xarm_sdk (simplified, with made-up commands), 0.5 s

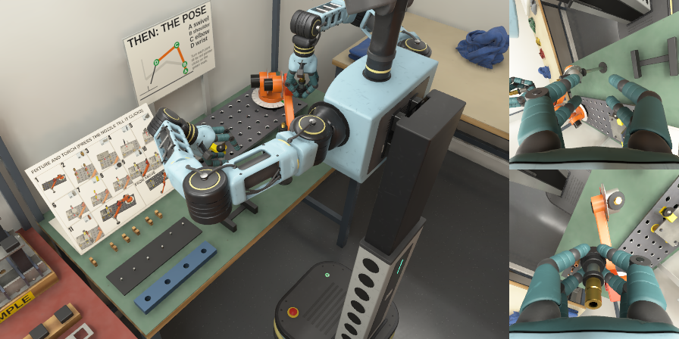R 318 -58 1186, 0 -1 -100, 84 54 -1, 8, tips 19 -13 129, 19 11 129, -19 10 129, -19 -12 129. L 334 250 1130, -31 -67 -67, 23 63 -74, 38, tips 18 27 131, 19 -27 131, -19 -27 131, -19 27 131. Base. Camera -360 886 1987, 48 -52 -70, -74 -68 -1
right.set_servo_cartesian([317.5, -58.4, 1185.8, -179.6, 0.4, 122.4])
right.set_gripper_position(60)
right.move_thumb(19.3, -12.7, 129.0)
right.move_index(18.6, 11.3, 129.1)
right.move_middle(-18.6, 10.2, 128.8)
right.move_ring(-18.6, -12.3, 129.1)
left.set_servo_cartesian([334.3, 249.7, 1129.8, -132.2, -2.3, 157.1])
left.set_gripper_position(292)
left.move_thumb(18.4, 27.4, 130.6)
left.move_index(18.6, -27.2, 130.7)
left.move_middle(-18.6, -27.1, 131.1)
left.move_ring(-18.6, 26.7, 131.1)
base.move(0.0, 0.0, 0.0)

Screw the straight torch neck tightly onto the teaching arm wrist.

right.set_servo_cartesian([310.7, 31.6, 1169.5, -180.0, 0.2, 153.2])
right.set_gripper_position(0)
right.move_thumb(18.1, -0.4, 123.5)
right.move_index(19.1, -9.1, 118.2)
right.move_middle(-18.6, -8.4, 118.9)
right.move_ring(-17.6, 7.7, 119.1)
left.set_servo_cartesian([334.0, 250.2, 1129.7, -132.1, -2.4, 157.1])
left.set_gripper_position(293)
left.move_thumb(18.4, 27.3, 130.6)
left.move_index(18.6, -27.5, 130.7)
left.move_middle(-18.6, -27.0, 131.1)
left.move_ring(-18.6, 26.2, 131.2)
